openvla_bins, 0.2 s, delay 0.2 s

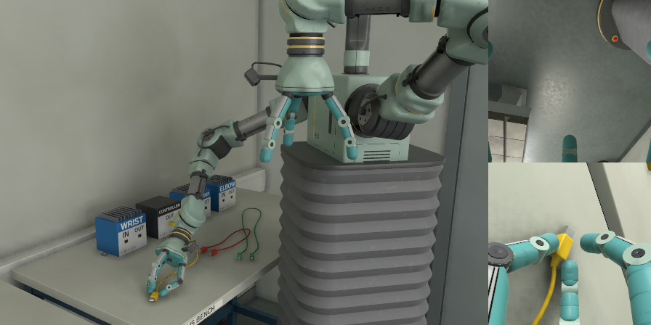R -236 338 1225, -31 72 -63, -91 -42 -4, 24, tips 0 -20 147, 17 10 147, -17 10 147. L 97 -24 762, -1 97 22, -19 -22 96, 142, tips 0 82 147, 71 -41 147, -71 -41 147. Base. Camera 627, 1 -98 -22

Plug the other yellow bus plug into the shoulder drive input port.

128 128 128 128 128 128 45 128 128 128 128 128 128 128 128 128 128 128 128 128 128 128 255 128 128 128 128 128 128 128 128 128 128 128 128
